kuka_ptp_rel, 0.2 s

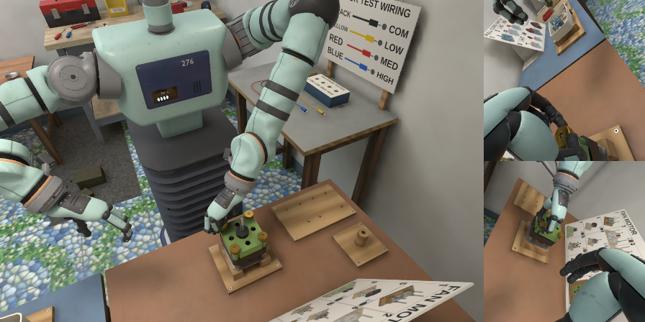R joints 41 85 -26 121 121 -71 3, 422 -254 212, 0 0 -100, 51 86 0, 65, tips 12 1 104, 20 78 105, 5 79 105. L joints 123 30 -129 106 30 -5 93, 441 -37 111, 0 0 -100, -36 93 0, 4, tips 19 -27 90, 15 -51 91, 5 -38 53. Torso joints 245. Base. Camera 833 -146 664, -69 30 -66, 43 90 -5

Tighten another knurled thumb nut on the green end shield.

R: PTP_REL {A1 0.26, A2 -0.25, A3 -0.22, A4 -0.17, A5 -0.09, A6 -0.19, A7 0.13}
R: GRIP(64.8)
L: PTP_REL {A1 0.26, A2 -0.72, A3 -1.05, A4 -1.88, A5 -2.54, A6 5.21, A7 -3.13}
L: GRIP(0.0)
